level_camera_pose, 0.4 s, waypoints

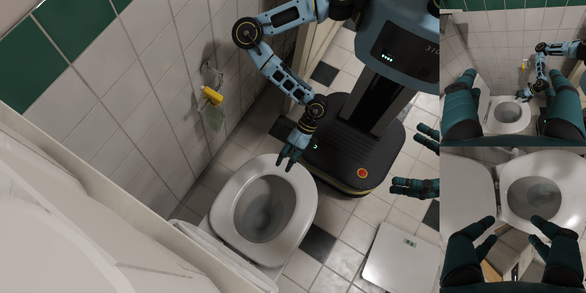R 146 1120 401, -37 77 -52, 44 64 63, 56, tips 19 -36 131, 19 36 131, -19 36 131, -19 -36 131. L 328 665 236, -82 27 51, 54 5 84, 112, tips 19 66 131, 19 -66 131, -19 -66 131, -19 66 131. Camera 1806, -7 92 38, 100 8 0
R537780350463577448544564563056t500500500i500500500m500500500r500500500 L582666309418527551554505584112t500500500i500500500m500500500r500500500

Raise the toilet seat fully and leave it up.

R551816370460573444542569559056m500499500
